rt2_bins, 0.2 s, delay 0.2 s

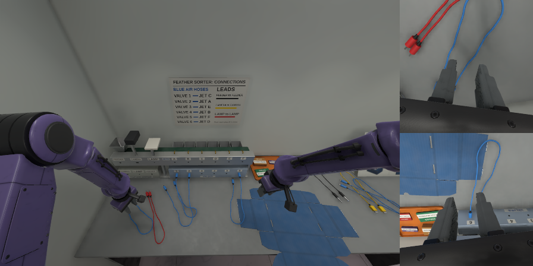R 426 -275 243, 17 3 -99, -18 98 0, 30. L 421 332 113, 3 7 -100, -92 39 0, 30. Base. Head 0 38. Camera 136 0 787, 79 0 -62, 0 -100 0

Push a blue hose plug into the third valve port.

0 128 128 128 128 128 128 173 137 148 120 138 123 117 174 128 128 128 128 128
